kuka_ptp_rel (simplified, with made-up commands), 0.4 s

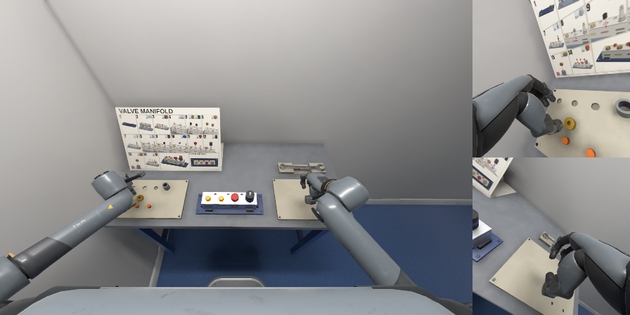R joints -19 39 -18 129 10 -63 34, 433 -270 147, -1 0 -100, 100 1 -1, 16, tips 17 24 107, 26 69 109, 6 44 75, -13 40 66. L joints -5 61 -30 102 10 -59 88, 487 452 85, 1 0 -100, -73 -68 -1, 39, tips 17 -19 123, 26 -75 125, 6 -74 125, -13 -40 67. Torso joints 868. Base. Head 0 52. Camera 126 0 752, 62 0 -78, 0 -100 0

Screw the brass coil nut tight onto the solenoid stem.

R: PTP_REL {A1 0.05, A2 -0.01, A3 -0.03, A4 -0.03, A5 -0.01, A6 -0.03, A7 0.01}
R: GRIP(16.1)
L: PTP_REL {A1 0.28, A2 -4.78, A3 -2.66, A4 -5.48, A5 -5.25, A6 3.04, A7 1.71}
L: GRIP(38.9)
